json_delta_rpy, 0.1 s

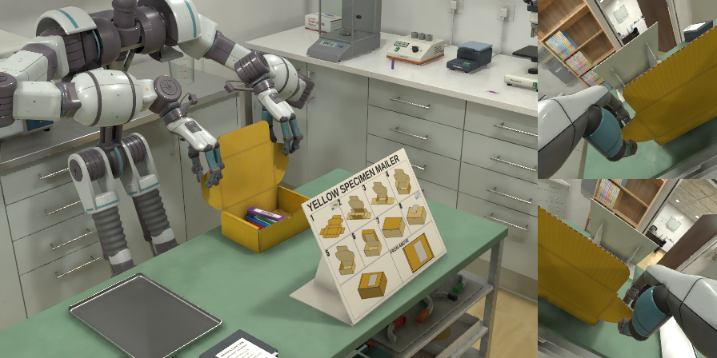R 574 -145 1065, 10 0 -100, 99 -3 10, 32, tips 21 32 153, 30 84 155, 6 84 154. L 580 143 1064, 9 0 -100, -100 3 -9, 32, tips 21 -32 154, 30 -84 155, 6 -84 155. Base. Camera 1962 -1328 1905, -63 65 -42, 72 69 -2

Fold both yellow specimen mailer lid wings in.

{"right": {"grip": 0.25, "thumb": {"thumb_x": 0.2, "thumb_y": 1.9, "thumb_z": 0.0}, "index": {"index_x": 0.0, "index_y": -2.2, "index_z": 0.0}}, "left": {"grip": 0.24, "thumb": {"thumb_x": -0.2, "thumb_y": -3.0, "thumb_z": -0.1}, "index": {"index_x": 0.0, "index_y": 2.6, "index_z": 0.7}, "middle": {"middle_x": 0.0, "middle_y": 1.9, "middle_z": 0.0}}}
